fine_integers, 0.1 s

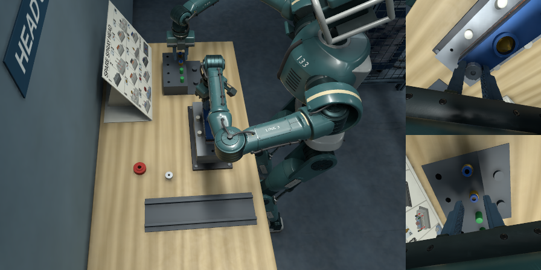R 516 -248 103, 0 0 -100, -99 -11 0, 35. L 393 24 129, 0 0 -100, 75 66 0, 26. Base. Camera 452 875 1179, -3 -56 -83, -100 -2 5
51586,-24838,10311,-23374,20943,-28,3475,39251,2386,12859,12970,28567,-33,2645,0,0,0

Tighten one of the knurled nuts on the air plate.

51583,-24863,10335,-23373,20944,-27,3475,39295,2442,12863,20083,24081,82,0,5,-3,-1
